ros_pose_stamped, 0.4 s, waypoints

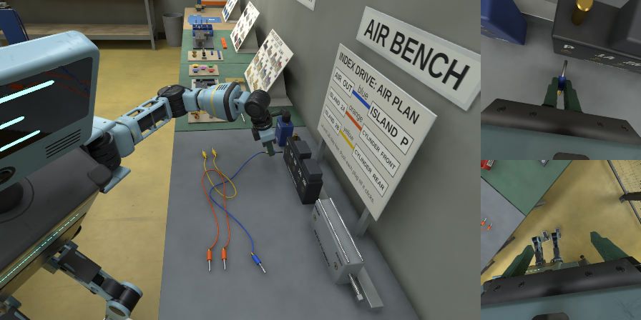R 426 -259 377, 0 0 -100, 0 -100 0, 110. L 465 652 57, 27 18 -95, 52 -86 -1, 13. Base. Camera 653 -138 672, -28 72 -64, 92 39 4
right_pose: {position: {x: 0.4260, y: -0.2588, z: 0.3773}, orientation: {x: 1.000, y: 0.000, z: 0.000, w: 0.000}}
right_gripper: {position: 0.1100}
left_pose: {position: {x: 0.4654, y: 0.6516, z: 0.0573}, orientation: {x: -0.951, y: -0.264, z: -0.154, w: 0.049}}
left_gripper: {position: 0.0126}
base: {forward: 0.0000, left: 0.0000, turn_left: 0.000}

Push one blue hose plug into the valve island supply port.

right_pose: {position: {x: 0.4258, y: -0.2589, z: 0.3774}, orientation: {x: 1.000, y: 0.000, z: 0.000, w: 0.000}}
left_pose: {position: {x: 0.4766, y: 0.6611, z: 0.0582}, orientation: {x: -0.952, y: -0.264, z: -0.150, w: 0.050}}
left_gripper: {position: 0.0000}
base: {forward: -0.0002, left: 0.0000, turn_left: 0.000}
